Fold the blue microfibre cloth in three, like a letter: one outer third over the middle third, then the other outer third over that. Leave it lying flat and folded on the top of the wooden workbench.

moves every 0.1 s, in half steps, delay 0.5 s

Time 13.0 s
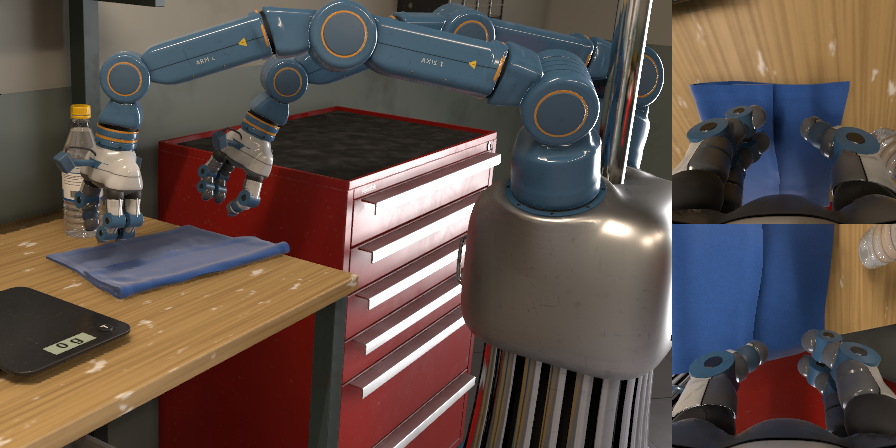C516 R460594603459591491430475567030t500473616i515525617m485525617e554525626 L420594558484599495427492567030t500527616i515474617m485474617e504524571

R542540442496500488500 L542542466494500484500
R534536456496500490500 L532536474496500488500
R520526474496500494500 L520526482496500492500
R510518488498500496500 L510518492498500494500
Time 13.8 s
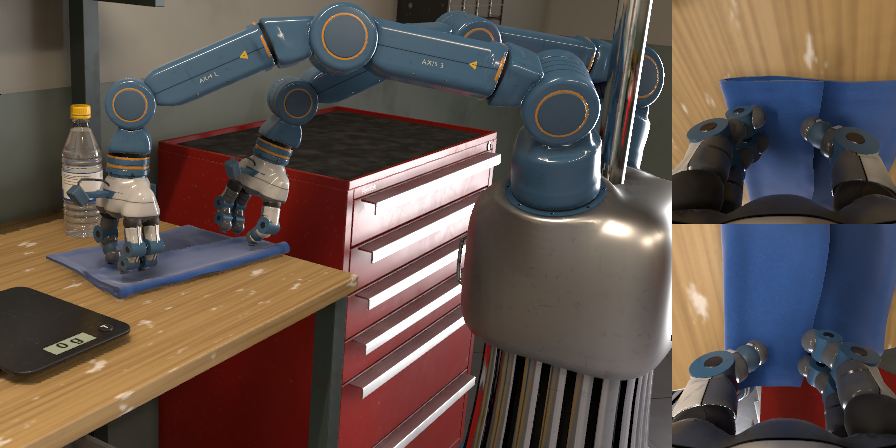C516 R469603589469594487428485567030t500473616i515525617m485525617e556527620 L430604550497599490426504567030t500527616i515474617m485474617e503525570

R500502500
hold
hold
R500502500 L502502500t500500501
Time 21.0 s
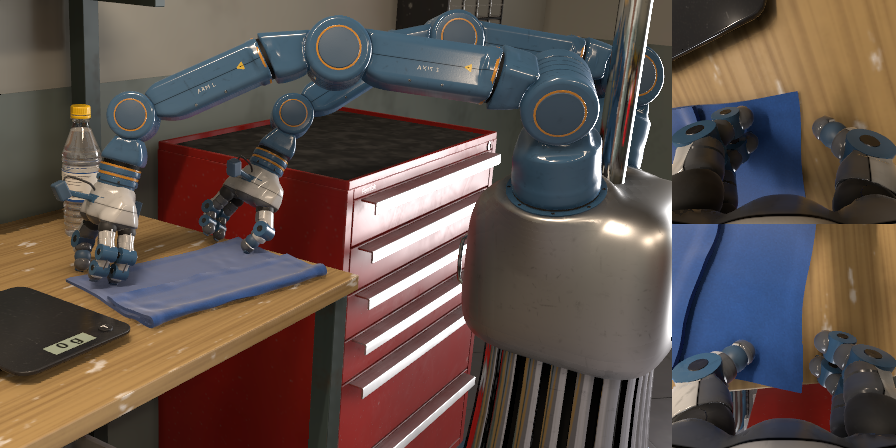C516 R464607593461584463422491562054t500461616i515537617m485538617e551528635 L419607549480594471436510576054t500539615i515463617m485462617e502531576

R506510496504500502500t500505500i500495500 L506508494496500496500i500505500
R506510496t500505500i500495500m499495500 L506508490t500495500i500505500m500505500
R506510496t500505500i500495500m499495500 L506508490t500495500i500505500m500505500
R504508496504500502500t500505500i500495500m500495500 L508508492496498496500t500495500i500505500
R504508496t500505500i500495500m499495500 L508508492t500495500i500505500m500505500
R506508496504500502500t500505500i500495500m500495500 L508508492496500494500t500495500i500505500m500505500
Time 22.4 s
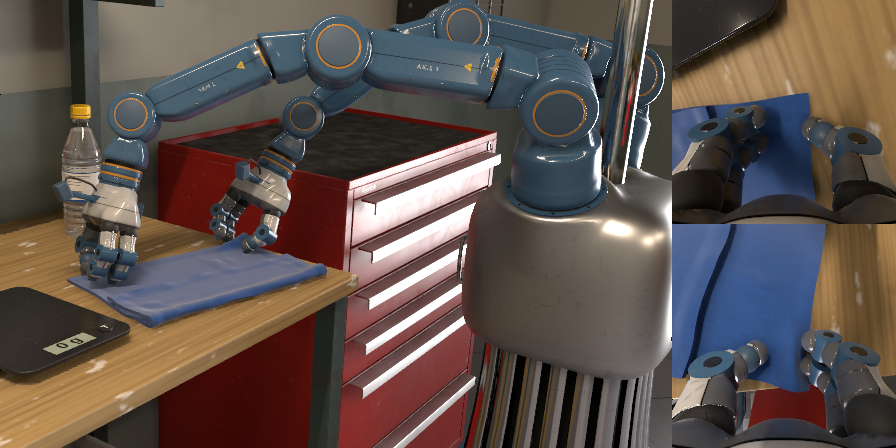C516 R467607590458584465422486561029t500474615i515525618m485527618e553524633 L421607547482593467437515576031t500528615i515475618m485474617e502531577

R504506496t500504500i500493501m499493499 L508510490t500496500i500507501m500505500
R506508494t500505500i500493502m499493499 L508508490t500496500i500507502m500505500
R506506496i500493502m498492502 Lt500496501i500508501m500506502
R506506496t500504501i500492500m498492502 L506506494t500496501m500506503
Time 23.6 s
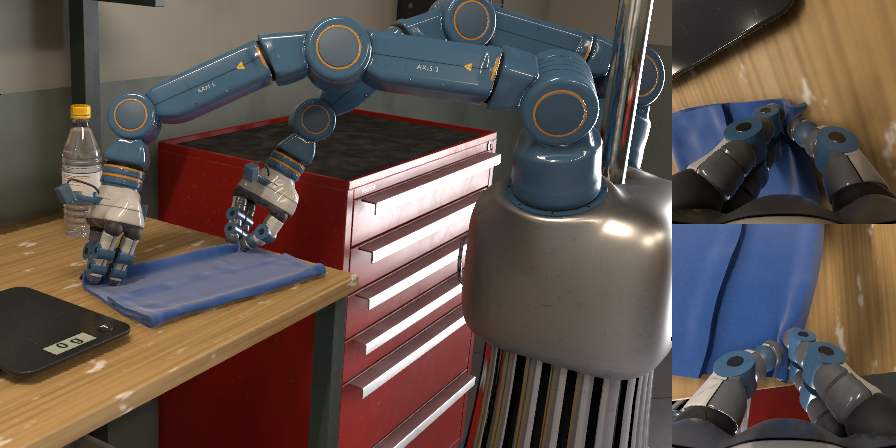C516 R469606589455583468423481561000t500488617i515508620m487512621e554520630 L423607544486592463437521575000t500514617i515492620m485492619e502531577

R504494496t500509496i500494497m498493497 L502492494502500502500t500492496i499502499m499503499
R506478494502500502500t500511494i500493496m498491496 L504476492t500490495i500504498m499505498
R512458488506502504500t500508496i500495497m498492497 L510456486504500506500t500493496i500504498m500504498
R522446482506502506500t500505497i500497498m499494497 L518444480506500508500t500495498i500502499m501503499
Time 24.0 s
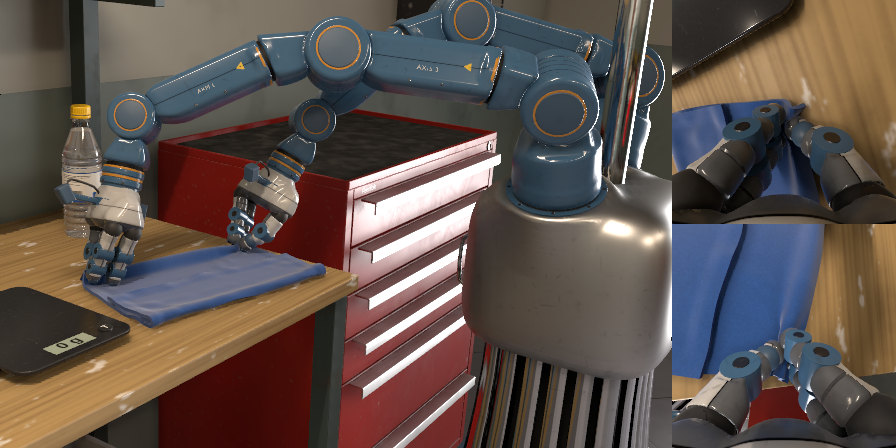C516 R469606589455583468423481560000t500490617i515505618m487512621e554520630 L423607544486592463437521575000t500513617i516492619m485492620e502531577

R530450472508500508500t500504498i499498499m500495498 L528446470508500508500t500496498m501502499
R534466464510500510500 L534462464510500508500
R540490460510500510500 L540486458510500510500
R542510458510500510500 L542508454510500510500
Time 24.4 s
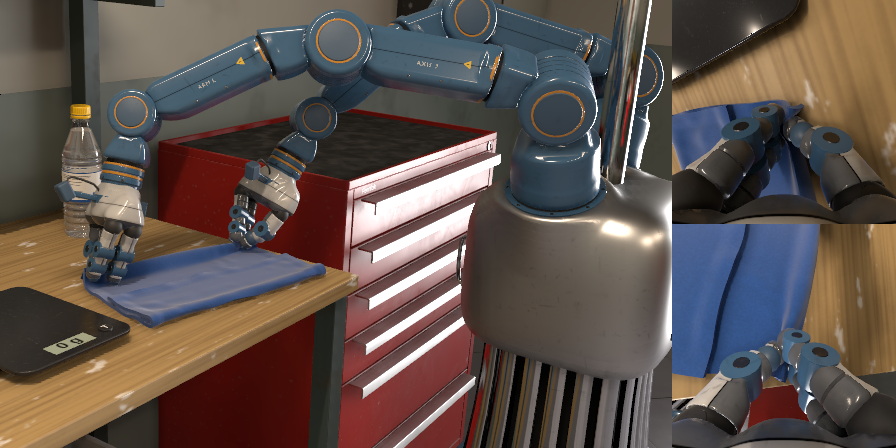C516 R470605588454583469423480560000t500492617i516503617m485512621e555517630 L423605543486592464437520575000t500510616i516491620m484491620e503527577

R540526458510500510500 L540524458510500508500
R536536462508500508500 L536532462508500508500
R528532472 L528528472
R520520480 L520516480
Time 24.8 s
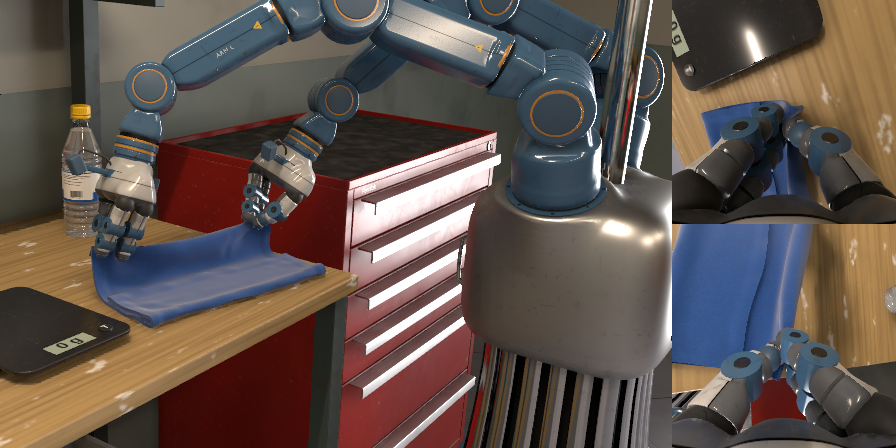C516 R476595582449582474425471559000t500492617i516503617m484511621e562506621 L429594537480593469436511576000t500510616i516491620m484491620e507511574

L510508492
R504502498
hold
hold
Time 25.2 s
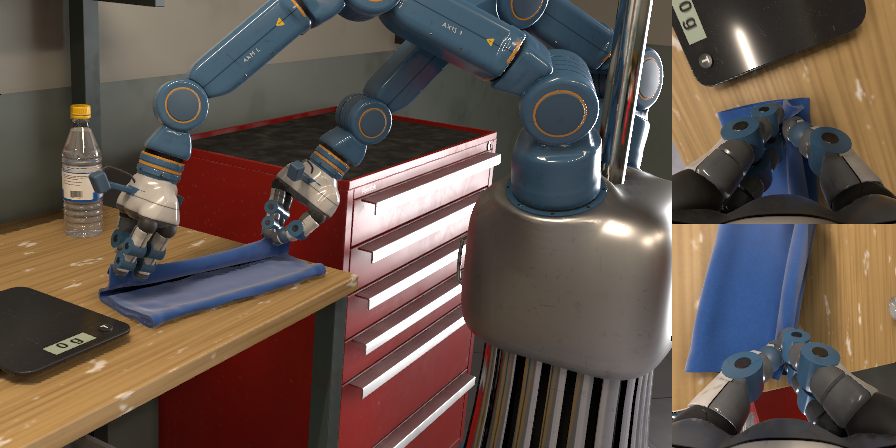C516 R484600573443580480427462557000t500492617i516503617m484511621e570506607 L438599528473593476436501577000t500510617i516491620m484491620e511504565

Le502498490
L500500498
Le506498480
Le510496474
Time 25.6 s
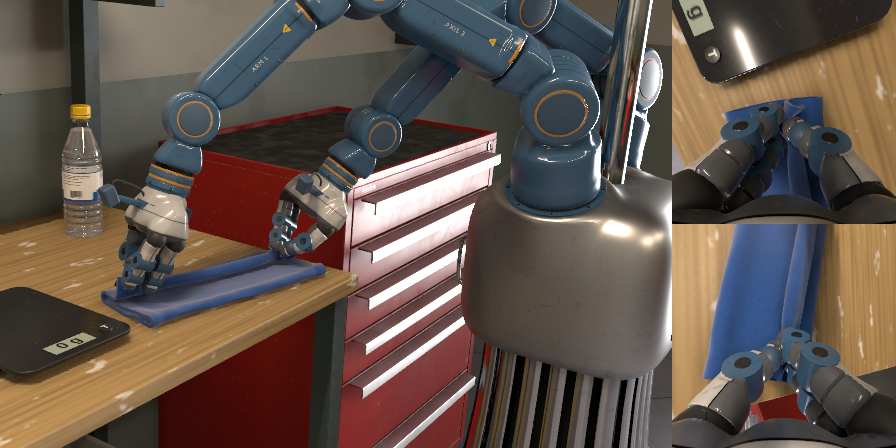C516 R487602570443580480427462557000t500492617i516503617m484511621e572508603 L440601525473593476436501577000t500510617i516491620m484491620e512504563

R502498498 L502498498e508496476
R506498494 L508500494e508494482
R512500490 L512498488
R514500488 L514498488
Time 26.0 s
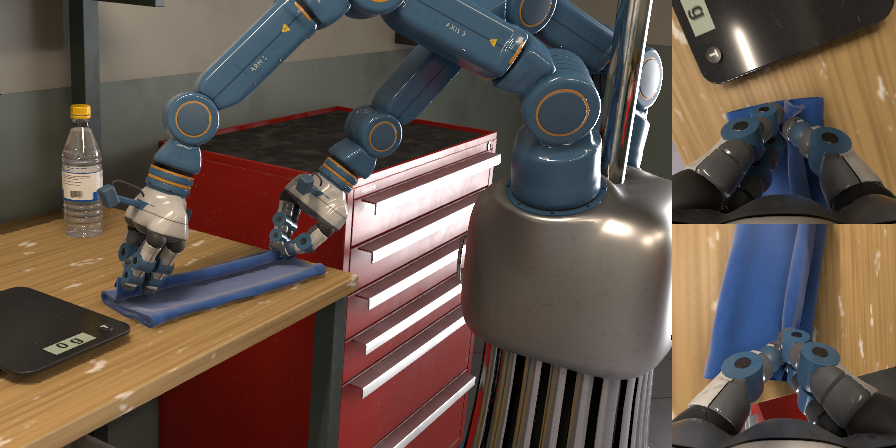C516 R487602570443580480427462557000t500492617i516503617m484511621e572508603 L440601525473593476436501577000t500510616i516491620m484491620e512504562

R512500488 L512500488
L508500492
R502500498
hold
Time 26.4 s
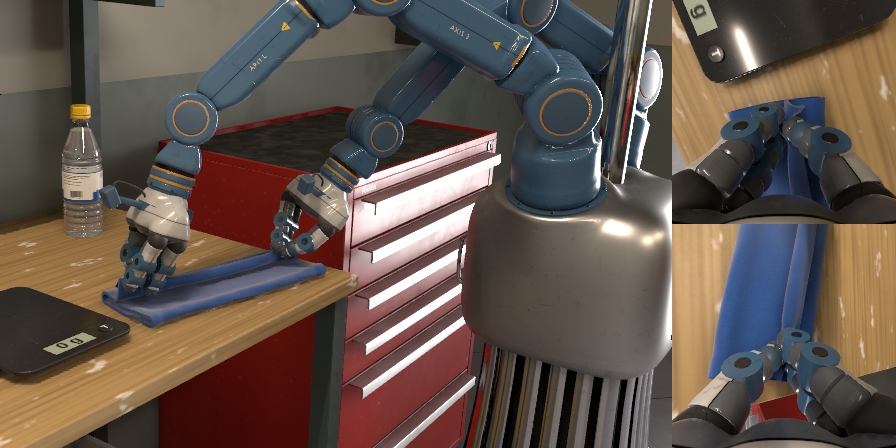C516 R488602570443580480427462557000t500492617i516503617m484511621e572508603 L441601524473593476436501577000t500510616i516491620m484491620e513503557

hold
R502498498496500494500 L502500498496500496500
R506498496490500488500t500499499i499502501m501499499 L506502494492500492500t500500499i499498501m501498501
R508498494486500486500t500490500i499513502m501507499 L508504492490500490500t500509500i499491500m501493500
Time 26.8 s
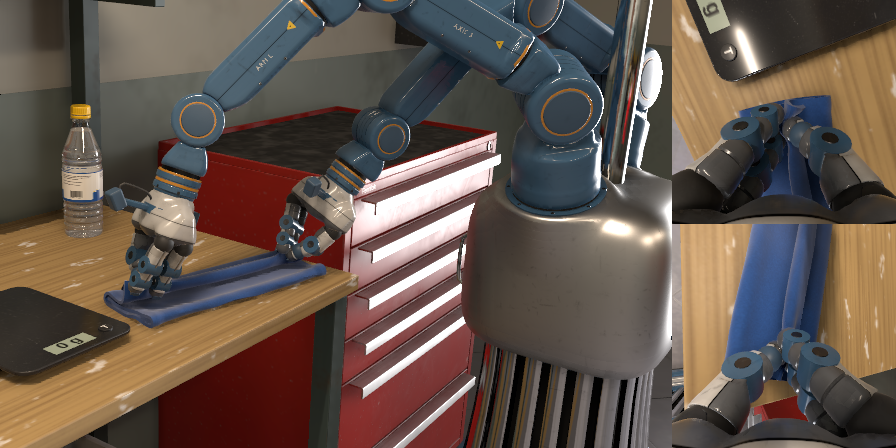C516 R490602568443580480427462557000t500492617i516503617m484511621e574507601 L443601522473593476436501577000t500510616i516491620m484491620e515501555

R510498490486500486500t500483500i499521501m501513498 L510504490490500490500t500514500i499485499m501484498
R516496486486500486500t500483500m501515496 L516502482490500490500t500516500i499485498m501483497
R520496482486500486500t500487499i500516500 L520502480492500490500i500487499m500486498
R522496480486500486500i500510499m500508498 L522502480492500490500i500492499
R524496478488500488500 L524500478490500490500
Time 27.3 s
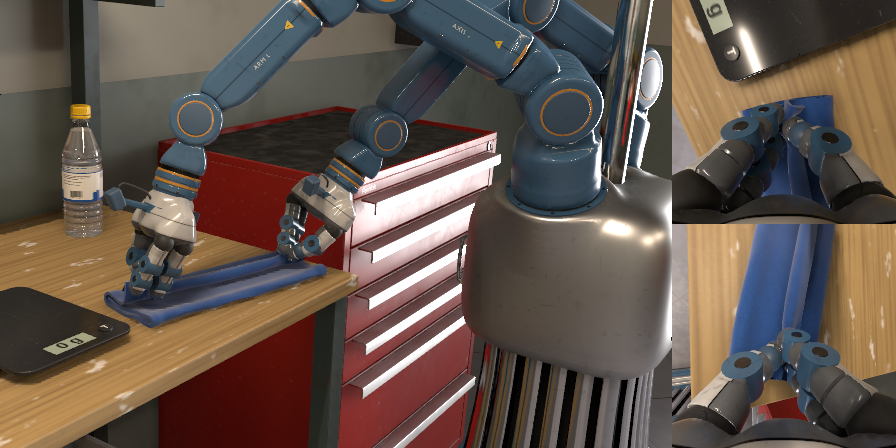C516 R490602567446581477425467558000t500492617i516503617m484511621e572506604 L444601521476593474436505577000t500510616i516491620m484491620e514502557

R526498478492500492500m500502500 L526498474494500494500
R528498476i500502500 L526496474
R526490474 L526488474
R522480480 L522478478
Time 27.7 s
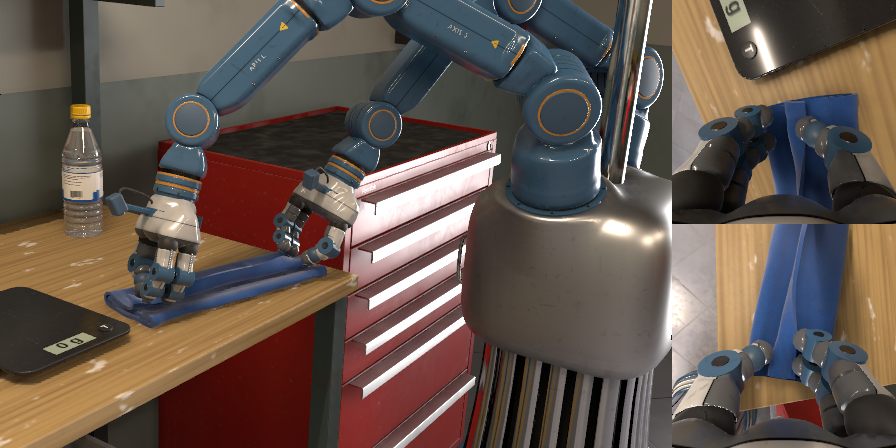C516 R493602564455583468423482561022t500476616i515520618m485521618e568505612 L447602518483593467437515576023t500524616i515479618m485479618e512503559

R516462486 L516462484
R512452490 L512452490
R508466492 L508468496
L502488498
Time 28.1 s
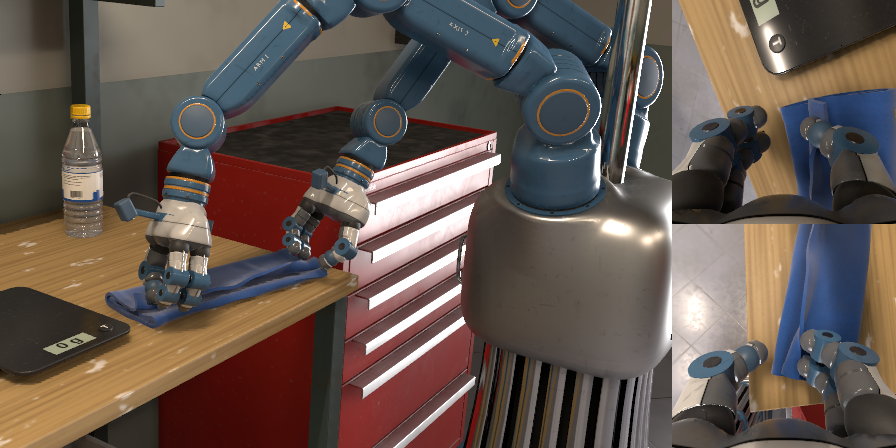C516 R499601559460584463422491562030t500473616i515525617m485525617e567504613 L452602513487592463438522575030t500527616i515475618m485475618e513502559

hold
hold
L502500500
hold
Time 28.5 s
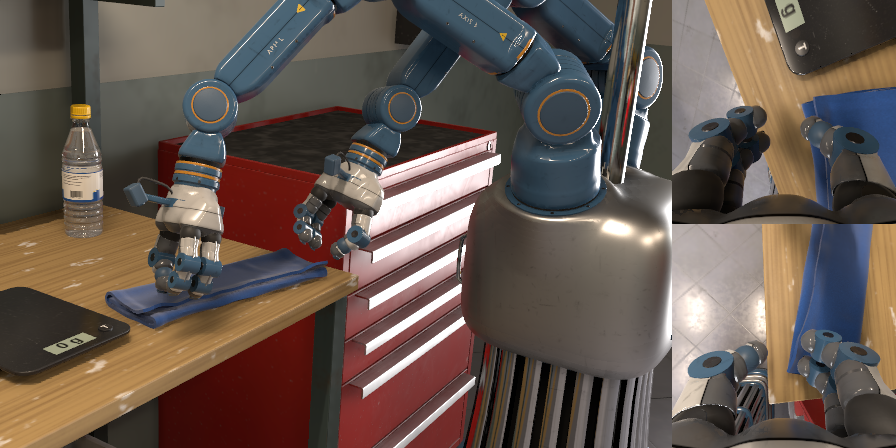C516 R503594555460584463422490562030t500473616i515525617m485525617e572498611 L456594509487592463438521575030t500527616i515475618m485475618e517496557

R504488506t500494500i500507500m500506500 L508488498t500504500i500495500m500495500
R508468518t500488500i500512500m500512500 L518468498t500510500i500489500m500489500
R514446534t500486500i500515500m500515500 L536446500t500514500i500485500m500485500
R520428550 L554426498
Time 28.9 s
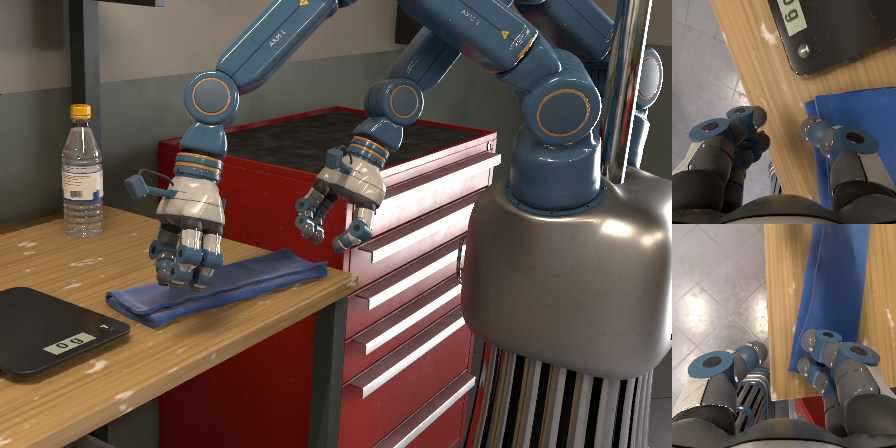C516 R503592555460584463422490562030t500473616i515525617m485525617e573498610 L456593509487592463438522575030t500527616i515475618m485475618e518495557

R524422560i500507500m500507500 L566420496
R526424566t500497500 L572426496
R524440562 L568442496e574448486
R520462550 L554462496
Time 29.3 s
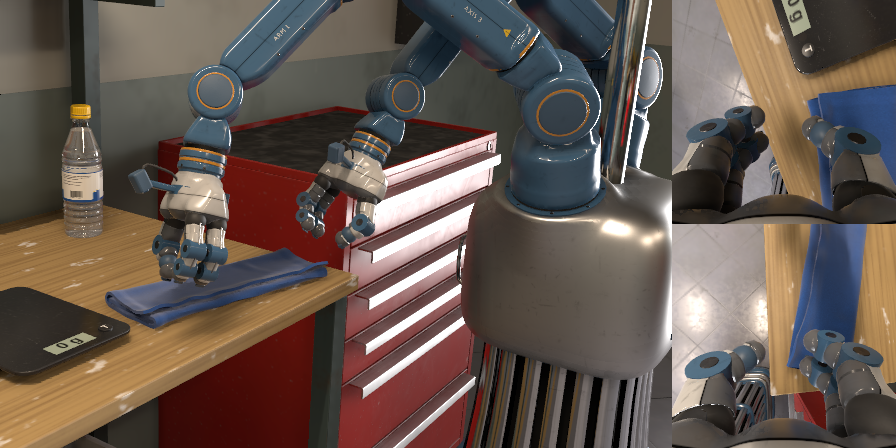C516 R504589557460584463422490562038t500469616i515529617m485529617e574495612 L458590508487592463438522575036t500530616i515472618m485471618e520492557

R512482532 L534482496
R504494512 L514494498
hold
hold
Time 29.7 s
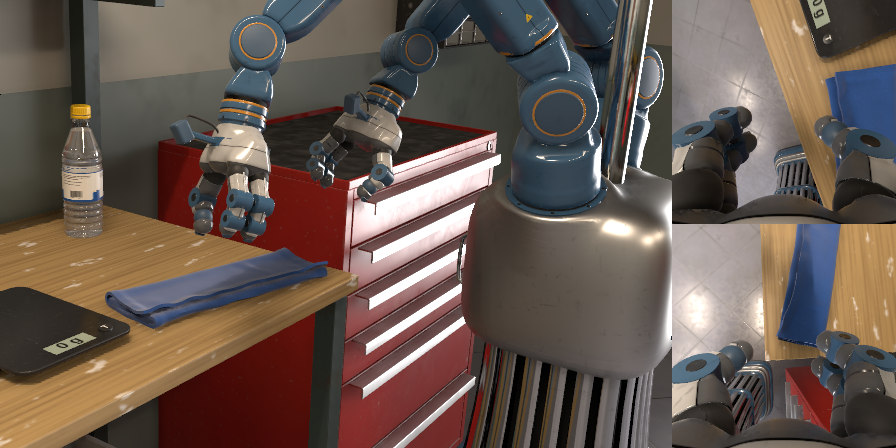C516 R509573569460584463422490562059t500459616i515540617m485540617e582480624 L472573508487592463438521575059t500541616i515460618m485460618e535478556

L500500500
hold
hold
hold
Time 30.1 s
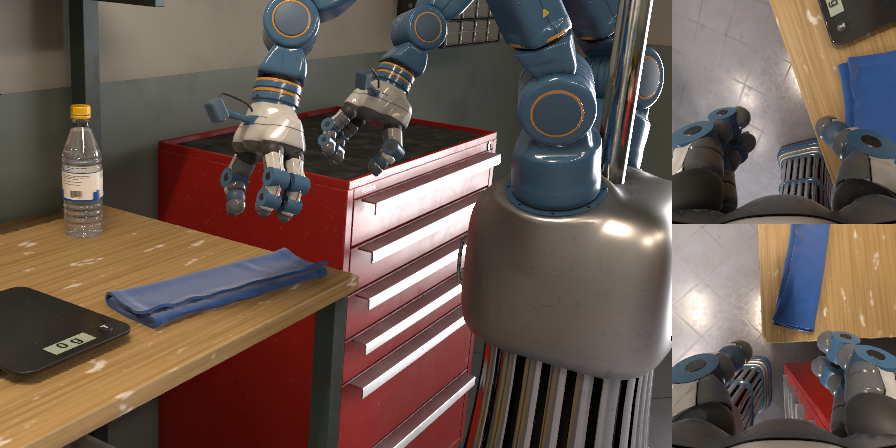C516 R512567577460584463422490562060t500458616i515540617m485540617e585475631 L480568507487592463438521575060t500542616i515459618m485459618e544472554

hold
hold
hold
hold
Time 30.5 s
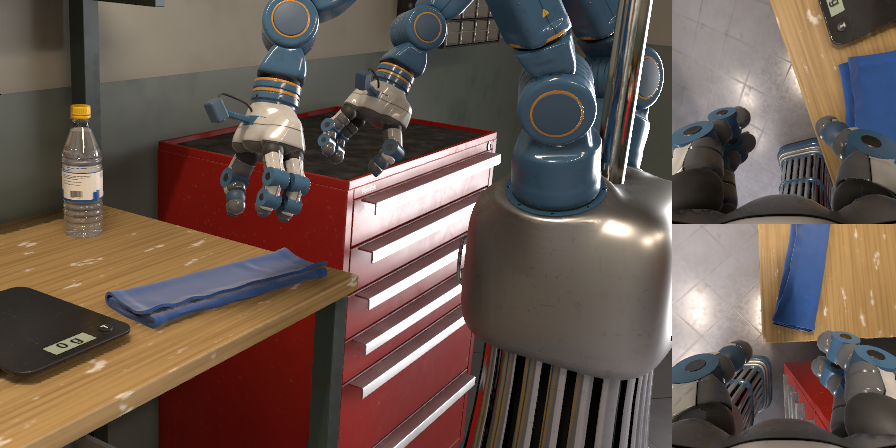C516 R512567577460584463422490562060t500458616i515540617m485540617e585475630 L480568507487592463438522575060t500542616i515459618m485459618e543472554

hold
hold
hold
hold
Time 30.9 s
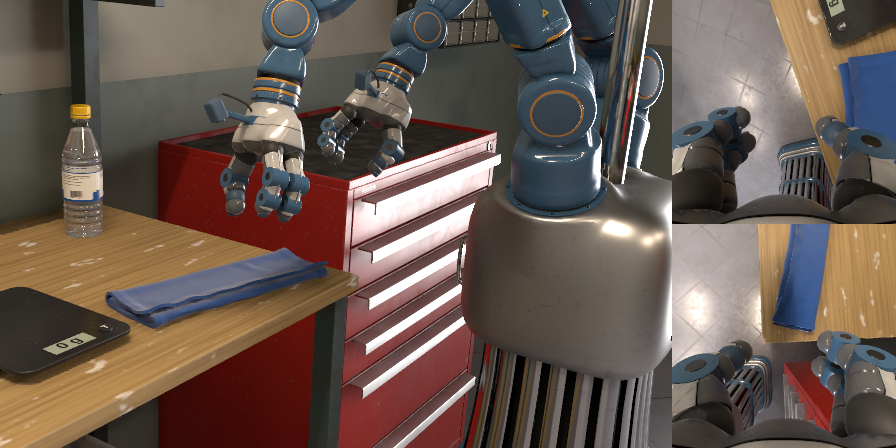C516 R512568577460584463422490562060t500458616i515540617m485540617e585475630 L480568507487592463438522575060t500542616i515459618m485459618e543472554

done
